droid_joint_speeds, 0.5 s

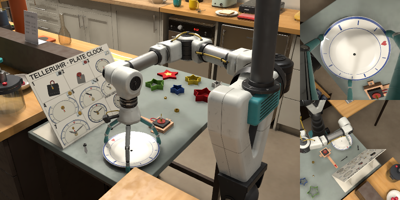R joints 92 17 -92 106 -92 87 -41, 396 77 6, -2 3 -100, 63 -77 -3, 175, tips 0 -91 200, 98 57 188, -100 58 186. Torso joints 291. Camera -254 684 728, 59 -64 -49, -74 -67 -1

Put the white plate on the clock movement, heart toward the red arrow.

[0.02, 0.00, 0.02, 0.00, 0.02, 0.02, 0.01, 0.00, 0.000, -0.003, 0.000, 0.000, 0.000, 0.000, 0.001, 0.001, -0.002, 0.000]
